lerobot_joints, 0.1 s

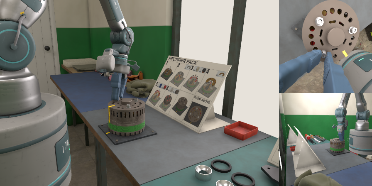R joints -43 30 123 -7 41 -102, 324 246 134, -13 -22 -97, -49 -83 26, 12. Torso joints 255. Camera 328 -632 399, 10 96 -27, 99 -11 0
{"j1.pos": -42.8, "j2.pos": 30.1, "j3.pos": 123.2, "j4.pos": -6.6, "j5.pos": 41.2, "j6.pos": -101.5, "grip.pos": 13, "t1.pos": 255.0}

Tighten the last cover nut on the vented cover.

{"j1.pos": -41.6, "j2.pos": 30.4, "j3.pos": 122.7, "j4.pos": -3.3, "j5.pos": 41.8, "j6.pos": -95.9, "grip.pos": 9, "t1.pos": 255.0}
